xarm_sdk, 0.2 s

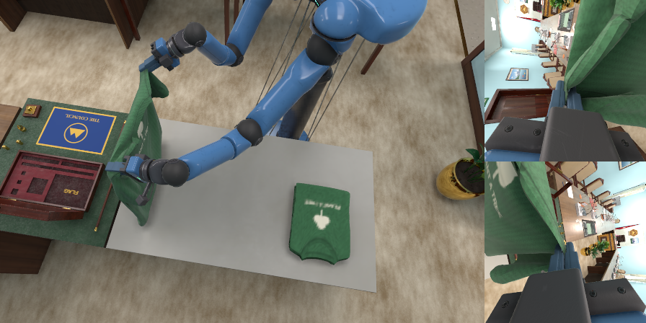R 650 1 580, 89 -2 -45, 43 -23 87, 6. L 826 334 572, 81 -49 -32, -28 15 -95, 7. Base. Camera 594 755 1396, -17 -35 -92, -94 35 4
right.set_servo_cartesian([650.4, 0.7, 580.3, 117.2, -11.5, 82.8])
right.set_gripper_position(50)
left.set_servo_cartesian([825.5, 334.1, 571.5, -108.5, -0.6, -120.8])
left.set_gripper_position(63)
base.move(0.0, 0.0, 0.0)

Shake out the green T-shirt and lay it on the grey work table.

right.set_servo_cartesian([668.6, -13.9, 599.6, 115.3, -10.5, 82.6])
right.set_gripper_position(0)
left.set_servo_cartesian([846.0, 319.8, 587.7, -107.2, 0.0, -120.3])
left.set_gripper_position(52)
